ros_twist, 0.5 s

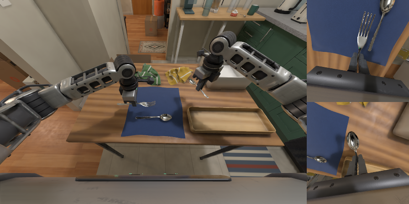R 467 -229 967, 0 0 -100, 48 -88 0, 6. L 405 94 922, 0 0 -100, -100 2 0, 7. Base. Head 0 54. Camera 113 0 1338, 58 0 -81, 0 -100 0

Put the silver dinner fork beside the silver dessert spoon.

right_twist: {linear: {x: 0.000, y: 0.000, z: 0.000}, angular: {x: 0.00, y: 0.00, z: 0.00}}
right_gripper: {position: 0.005}
left_twist: {linear: {x: -0.056, y: -0.111, z: -0.002}, angular: {x: 0.00, y: 0.00, z: 0.01}}
left_gripper: {position: 0.004}
cmd_vel: {linear: {x: 0.000, y: 0.000}, angular: {z: 0.000}}
head: {pan: 0.00, tilt: 0.00}
